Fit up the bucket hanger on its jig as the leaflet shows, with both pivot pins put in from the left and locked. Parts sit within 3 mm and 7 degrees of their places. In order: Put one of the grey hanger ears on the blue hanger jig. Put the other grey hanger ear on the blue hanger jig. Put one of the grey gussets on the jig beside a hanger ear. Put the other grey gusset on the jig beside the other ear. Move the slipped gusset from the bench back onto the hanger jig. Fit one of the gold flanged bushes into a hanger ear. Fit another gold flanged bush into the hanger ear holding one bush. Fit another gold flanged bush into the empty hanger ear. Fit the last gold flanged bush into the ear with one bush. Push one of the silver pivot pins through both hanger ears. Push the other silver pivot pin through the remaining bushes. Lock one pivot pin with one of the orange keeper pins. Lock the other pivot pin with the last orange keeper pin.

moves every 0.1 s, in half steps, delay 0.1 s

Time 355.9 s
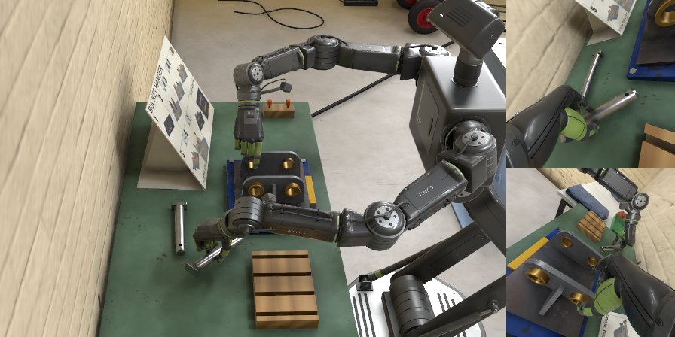C539 R510782617501600500505500400042t515508624i515585626m506543574r490540566l479540559e560741692 L487798541497600496577500437009t514469624i515435625m507455562r490457556l478458551e581756519

L548476526501464502500
L545476526503464501500
L545478526502466499500
L545476526502466499500
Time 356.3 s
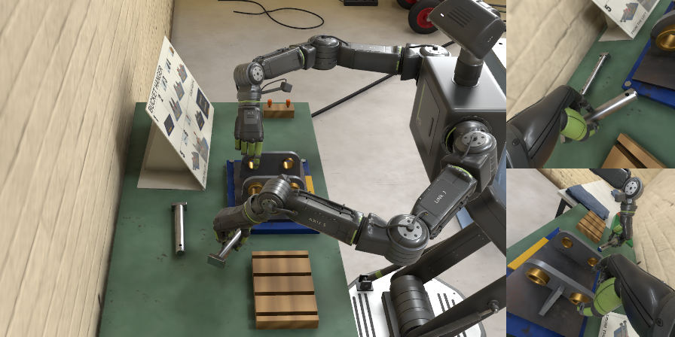C539 R510782617501600500505500400042t515508624i515585626m506543574r490540566l479540559e560741692 L497794545497600495591501459009t515469624i515435625m507455562r490457556l478458551e591755509

L547474525500464500500
L546476523500464500500
L543478522501466502500
L538480518501470502500
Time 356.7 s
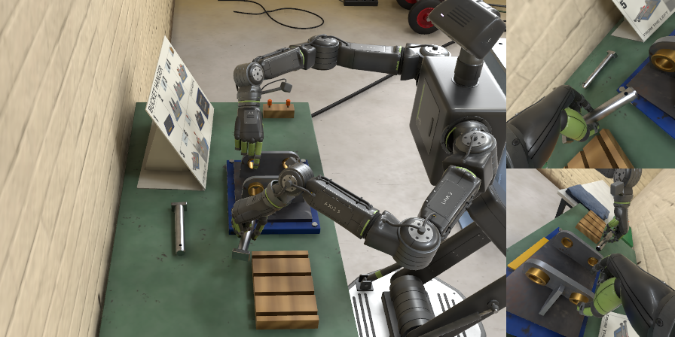C539 R510782617501600500505500400042t515508624i515585626m506543574r490540566l479540559e560741692 L507790550497600495599502485009t515469624i515435625m507455562r490457556l478458551e595754506

L530482517502476499500e499488498
L516486511e495494503
L506490506500496500500e497498502
hold
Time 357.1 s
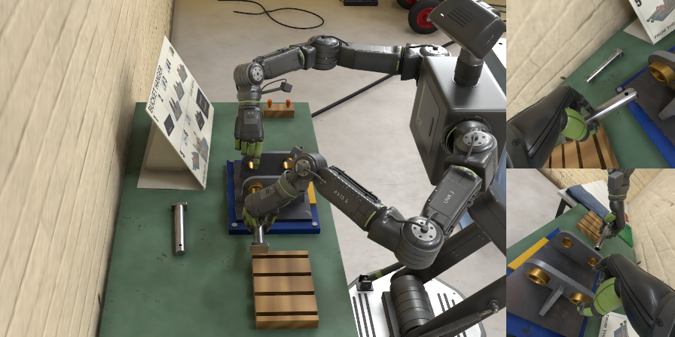C539 R510782617501600500505499400042t515508624i515585626m506543574r490540566l479540559e560741692 L513788553498600495600502502009t515469624i515435625m507455562r490457556l478458551e596753505

hold
hold
hold
hold
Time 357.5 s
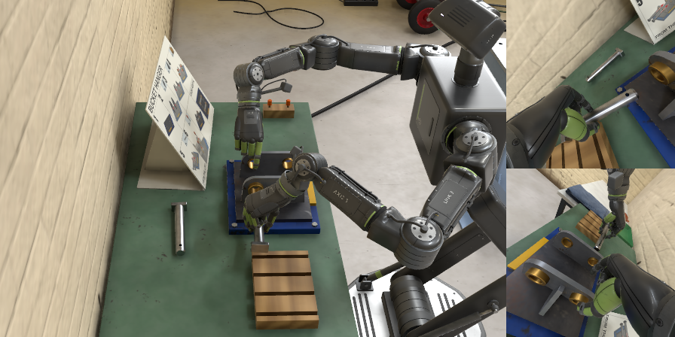C539 R510782617501600500505500400042t515508624i515585626m506543574r490540566l479540559e560741692 L513788553498600495600502503009t515469624i515435625m507455562r490457556l478458551e596752505

hold
L501494502
Lt503480493
L502494503
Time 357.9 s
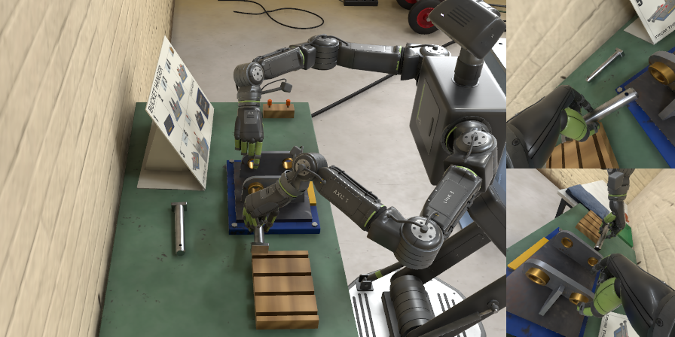C539 R510782617501600500505500400042t515508624i515585626m506543574r490540566l479540559e560741692 L513788553498600495600502503009t515469624i515435625m507455562r490457556l478458551e596752505

hold
hold
hold
R504496502t500488500i500513500
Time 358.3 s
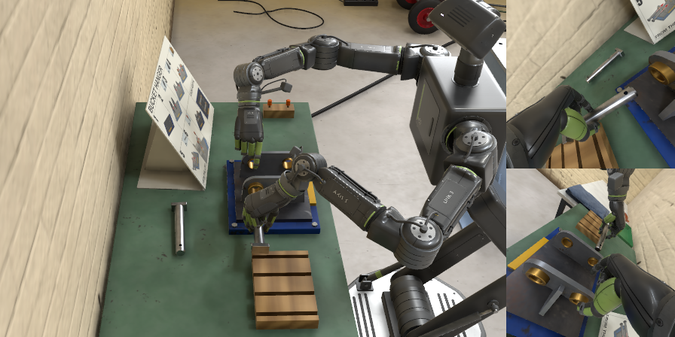C539 R510782617501600500505500400042t515508624i515585626m506543574r490540566l479540559e560741692 L513788553498600495600502503009t515469624i515435625m507455562r490457556l478458551e596753505

R504494502t500480499i500520498 L502492503502500499500
R503494501 L502494503503500498500
R502496499i500508498 L502494503504500500500
R502496496 L504494502506498498500
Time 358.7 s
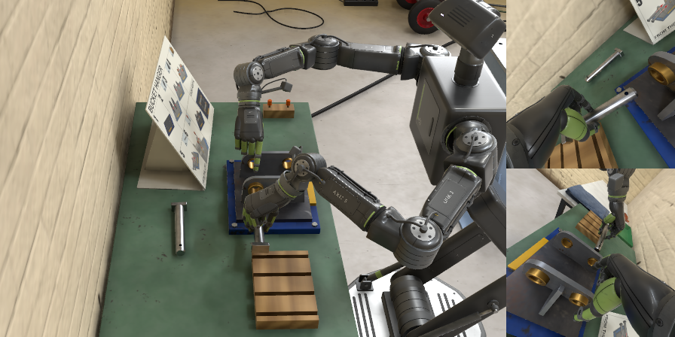C539 R510782617501600500505500400068t515490624i515603624m506543574r490540566l479540559e560741692 L513788553499600497600501503009t515469624i515435625m507455562r490457556l478458551e596753505

R504498495i500501500 L504492502506498498500
R504498495 L502492503506500498500
R502498496 L502494503508500497500
R502498496 L503494505508498497500
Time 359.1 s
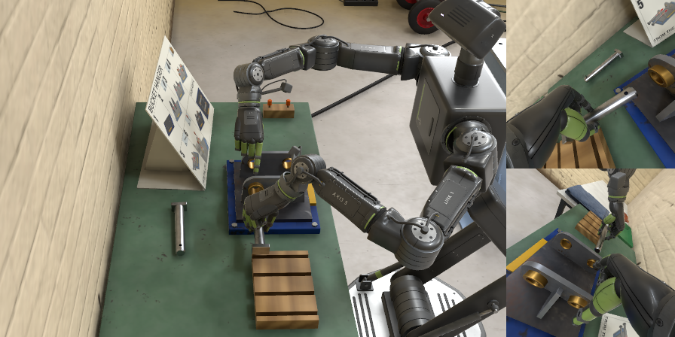C539 R510782616501600500505500400072t515488623i515606624m506543574r490540566l479540559e560741691 L513788554500600501600500503009t515469624i515435625m507455562r490457556l478458551e596753505

R502498496 L502494503504498500500
R502496496 L502492503503500501500
R502496496 L504492502503500501500
R502498496
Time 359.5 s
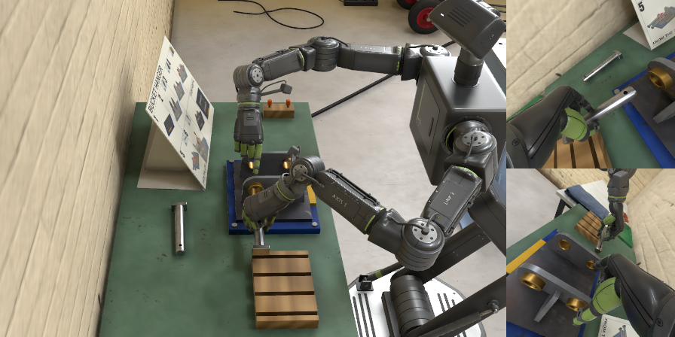C539 R510782614501600500505500400072t515488623i515606624m506543574r490540566l479540559e560741690 L513789554501600505600498504009t515469624i515435625m507455562r490457556l478458551e597753505

R502498496
R502498496
R503496498
R503496498
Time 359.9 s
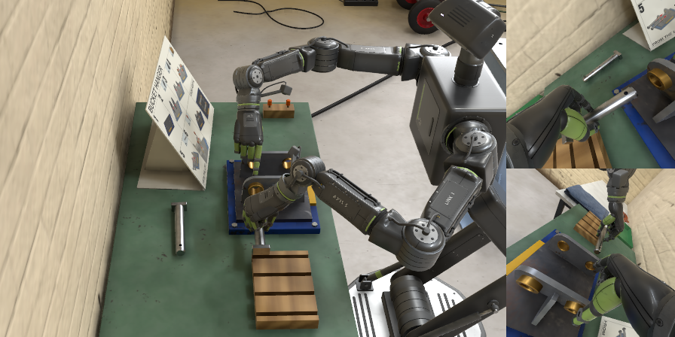C539 R510782613501600500505500400072t515488623i515606624m506543574r490540566l479540559e559741688 L513789554501600506600498504009t515469624i515435625m507455562r490457556l478458551e597753505

hold
R503498501
hold
hold
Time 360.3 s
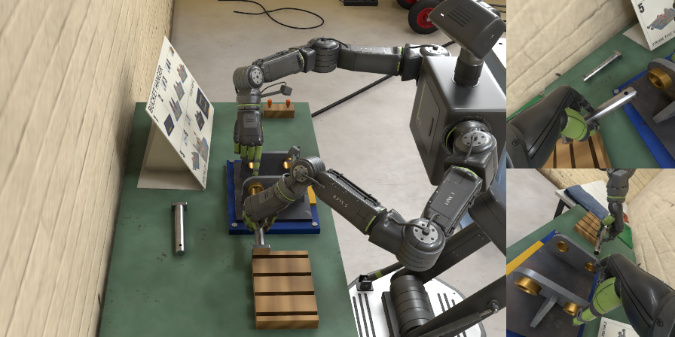C539 R510781612501600500505500400072t515488623i515606624m506543574r490540566l479540559e559741688 L513789554501600506600498504009t515469624i515435625m507455562r490457556l478458551e597753505

hold
R504498502 L502492506
R506498501 L501494509
R504498500 L501494513499500498500
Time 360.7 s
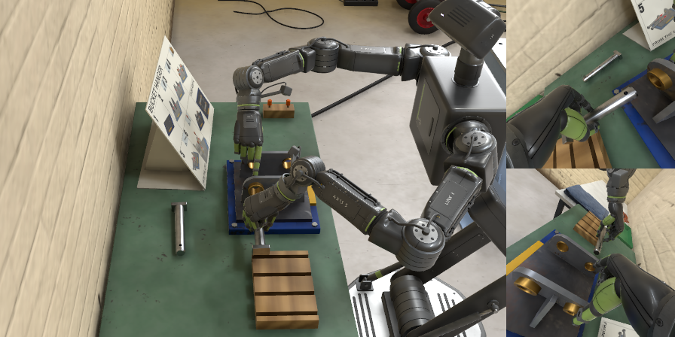C539 R510782612501600500505500400072t515488623i515606624m506543574r490540566l479540559e559741687 L513789554501600506600498504009t515469624i515435625m507455562r490457556l478458551e597753505

R504500500 L502494518
R504500500 L502492522499500498500
L503492524499502498500
L502492522499502498500
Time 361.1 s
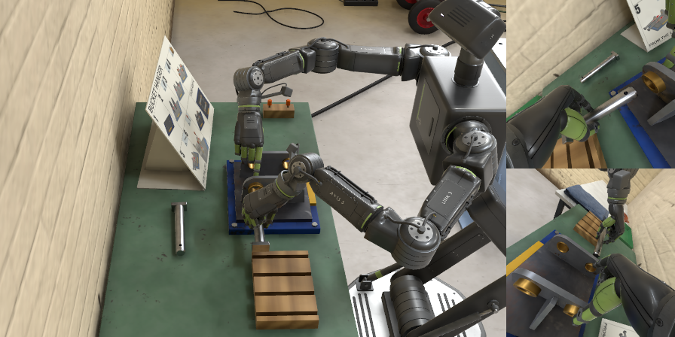C539 R510782611501600500505500400072t515488623i515606624m506543574r490540566l479540559e559741687 L513789558503600505600497504009t515469624i515435625m507455562r490457556l478458551e595754506

L503494519499500498500
L501494513
L502492511
hold
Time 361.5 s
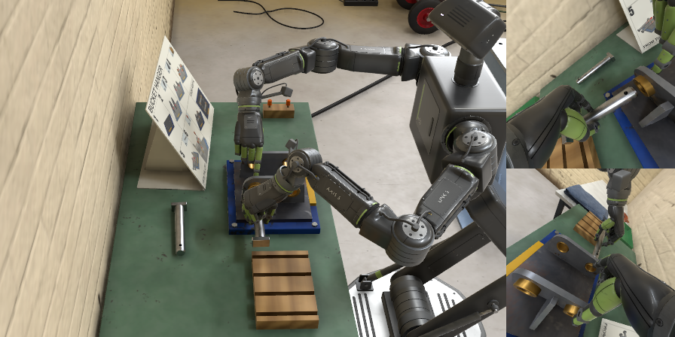C539 R510782611501600500505500400072t515488623i515606624m506543574r490540566l479540559e559741687 L513789561504600505600496504009t515469624i515435625m507455562r490457556l478458551e592754508

L502492503
hold
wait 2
Rt500501500
L502492506
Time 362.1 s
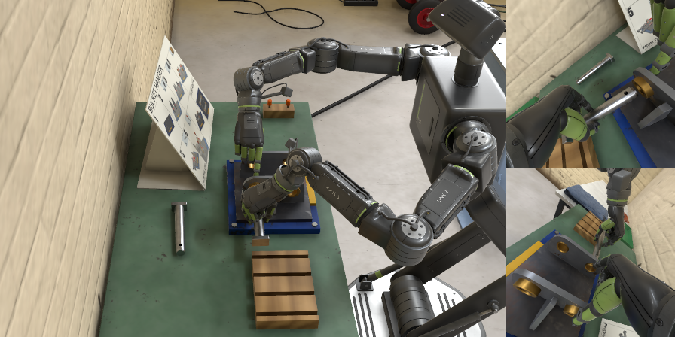C539 R510782611501600500505500400072t515487623i515606624m506543574r490540566l479540559e559741687 L513789562504600505600496504009t515469624i515435625m507455562r490457556l478458551e592754509

L501492509497502499500
L502492511
L502492511
L502492511
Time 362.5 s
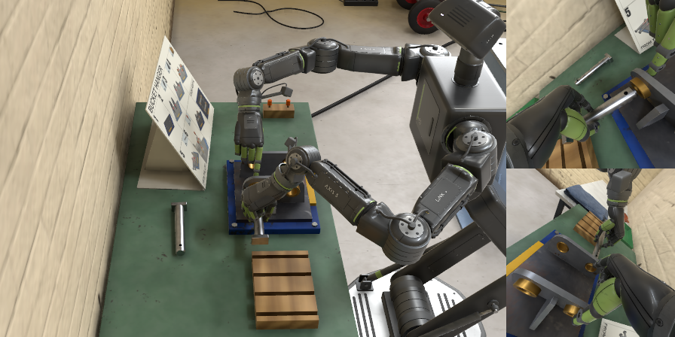C539 R510782611501600500505500400072t515488623i515606624m506543574r490540566l479540559e559741687 L513789563505600503600495503009t515469624i515435625m507455562r490457556l478458551e591754509

Rt500501500 L502492511
L503492512
Rt500503500 L503492512498500501500
Rt500504501 L502492511t501480493i503519494
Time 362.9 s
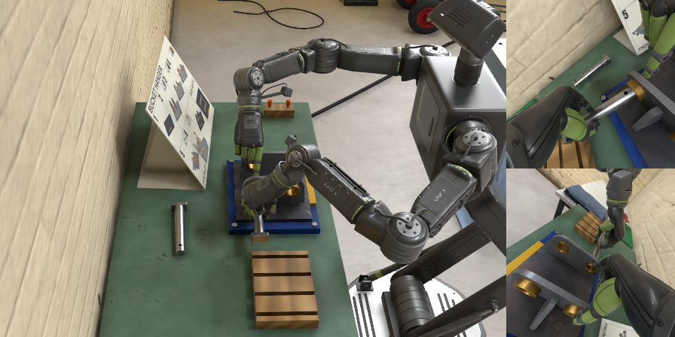C539 R510782611501600500505500400071t515488623i515606624m506543574r490540566l479540559e559741687 L513789565504600503600495503009t515469624i515435625m507455562r490457556l478458551e590754510

L500492512
Rt500504501 L501492513
L501492513
L501492513
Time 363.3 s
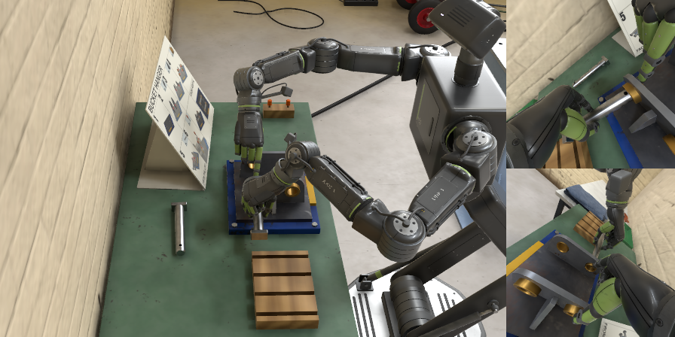C539 R510782611501600500505500400070t515490623i515606624m506543574r490540566l479540559e559741687 L513789567504600503600496503009t515469624i515435625m507455562r490457556l478458551e588754512

Rt500502500 L503492512
R503498501500500500500 L503494512
L501494513
L501492513
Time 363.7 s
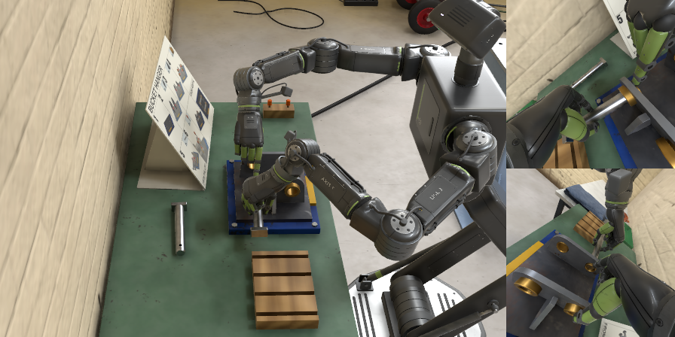C539 R510782611501600500505500400068t516491623i515606624m506543574r490540566l479540559e559741687 L513789570504600503600496503009t515469624i515435625m507455562r490457556l478458551e587754513

R504498502 L501492513
L503492515
L503494512
L504492509
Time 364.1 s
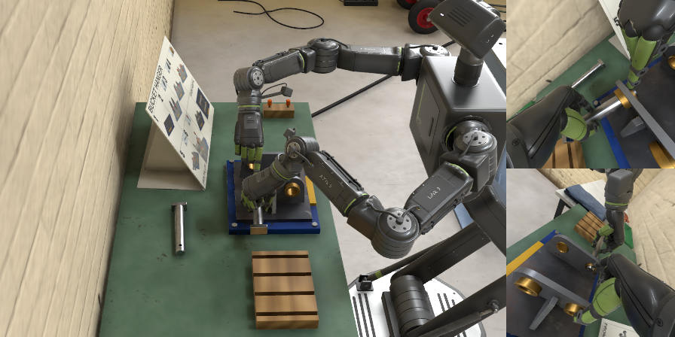C539 R510782611501600500505500400068t515491623i515606624m506543574r490540566l479540559e559741687 L512789572504600503600496503009t515469624i515435625m507455562r490457556l478458551e586755514

L502492506
hold
hold
hold
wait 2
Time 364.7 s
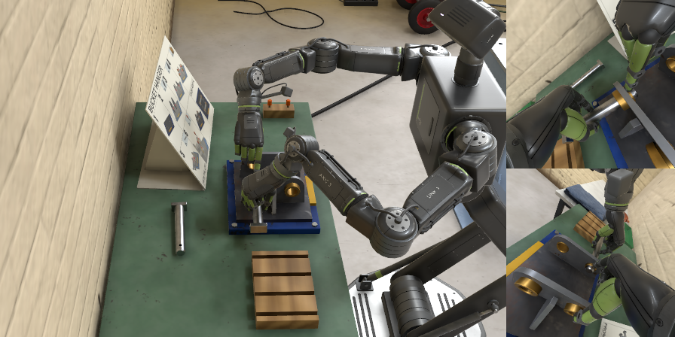C539 R510782611501600500505500400068t515491623i515606624m506543574r490540566l479540559e559741687 L512789573504600503600496503009t515469624i515435625m507455562r490457556l478458551e585755515

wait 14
R503498505t500507503i500489502
R504498509t500506502
R503498512i500487501
R503498512t500502501i500489500
R503498512t500505501i500499500r500500499
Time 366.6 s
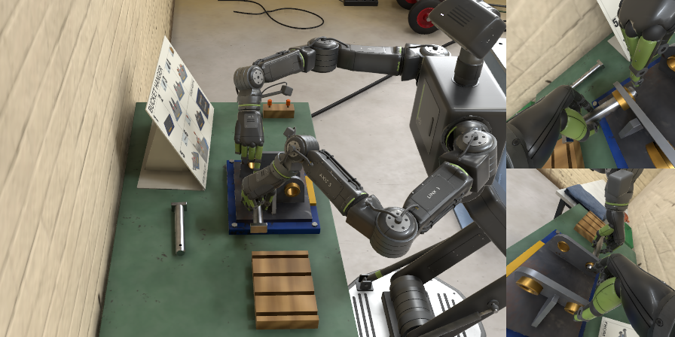C539 R510782613501600500505500400059t515494624i515593626m506543574r490540566l479540559e559741688 L512789573504600503600496503009t515469624i515435625m507455562r490457556l478458551e585755515

R501498513t500508501i500499501m500500498r500500498l500500499 L502492503
R502498511t500512501i500497501m500500497r500500497l500500498 L503492508
R502498511t500507500i500495500m500500497r500500497l500500497 L504492514
R502496511t500505500m500500497r500501498 L503492519
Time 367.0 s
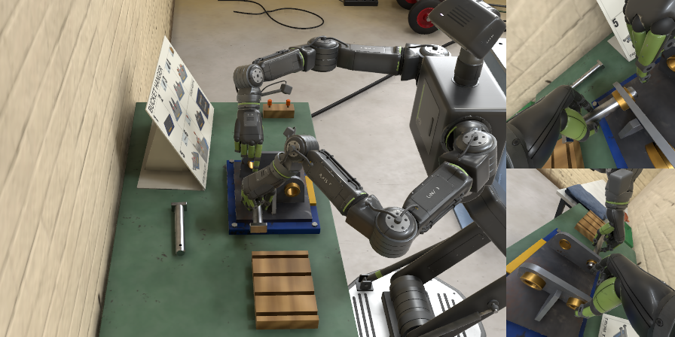C539 R510782615501600500505500400051t515501625i515589627m506544573r490540565l479540558e560741690 L512789574504600503600496503009t515469624i515435625m507455562r490457556l478458551e585755515

R504496509t500503500i500499500 L502492522e487496513
R504496509t500504500i500498500r500501499 L502492522e487494513
R504498509t500505500i500496500 L502492522e489498512
R503498508t500505500i500496500r500500499 L501492523e486500516
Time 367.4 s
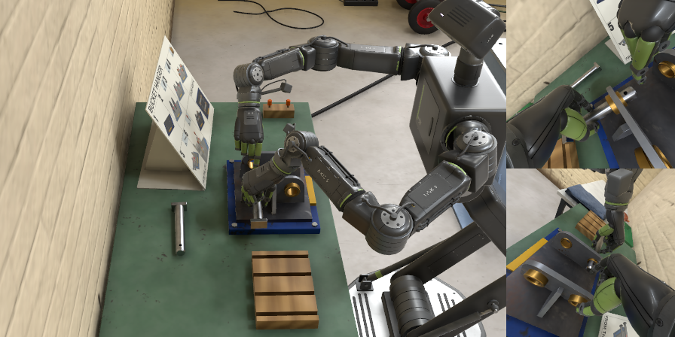C539 R510782616501600500505500400043t515506625i515585626m506544570r490541562l479540556e560741691 L512789578504600503600496503009t515469624i515435625m507455562r490457556l478458551e583754517

Rt500507499i500494499m500500499l500500499 L502494522e486498516
R502496503t500499499i500503499m500500505r500499504l500499503 L503492524499500503500
Ri500499499m500500505 L502492522
Ri500506500r500500502l500500502 L502492522
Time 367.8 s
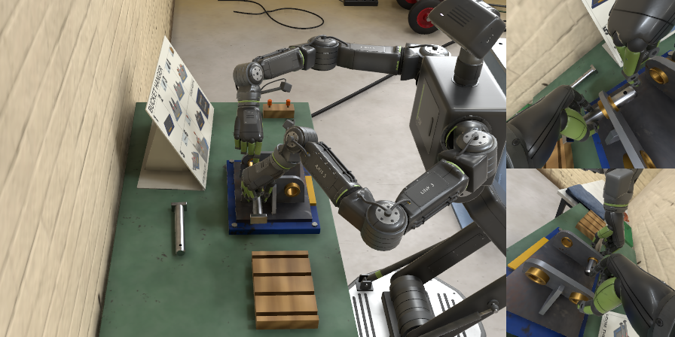C539 R510782617501600500505500400036t516510625i515580626m506543570r490540562l478539556e560741692 L512789582504600503600496503009t515469624i515435625m507455562r490457556l478458551e580754520

R504498502t500499500i500503500r500500501l501500501 L501494521
R503500501501500502500 L502494518
R503500501503500501500 L503492512
R504500500504500500500 L503494505
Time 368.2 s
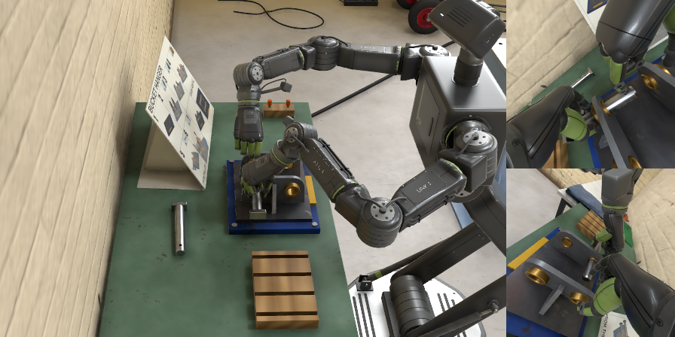C539 R510782617500600500505500400041t515508624i515585625m506544574r490540566l479539559e560741692 L512789586503600503600497503009t515469624i515435625m507455562r490457556l478458551e578755523

R504500500506500501500 L503496501
hold
hold
hold
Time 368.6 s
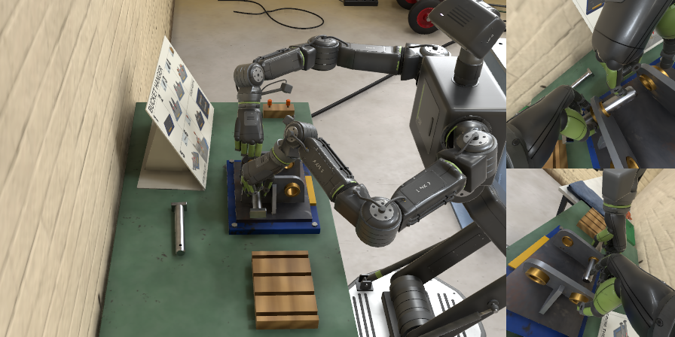C539 R510782617500600503505503400041t515508625i515585625m506544574r490540566l479539559e560741691 L512789587503600503600497503008t515469624i515435625m507455562r490457556l478458551e578755523

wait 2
Ri500501500 L503500501t501490497i502510497
Lt499500500i500501500
Lt500502500i500498500
L503498501t500504500i500496500
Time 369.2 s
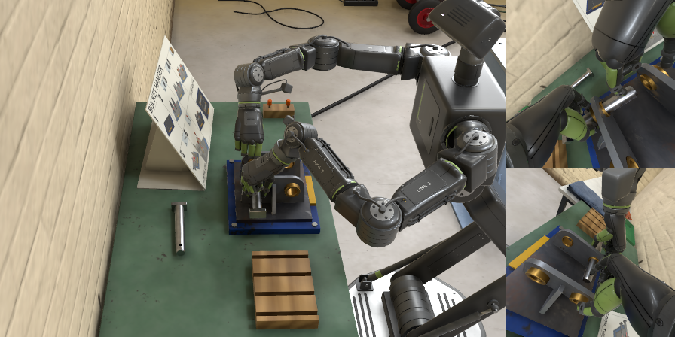C539 R510782617500600503505503400042t515508625i515586625m506544574r490540566l479539559e560741691 L512789587503600503600497503009t515469624i515434625m507455562r490457556l478458551e578755523

Lt500512500i500490500m500501503r500501502l500501501
Lt500520500i500481500m500502507r500500504l501502505
Ri500499500 Lt500516500i500487500m500502507r500501504l500501504
Lm499500506r500503504l501502504
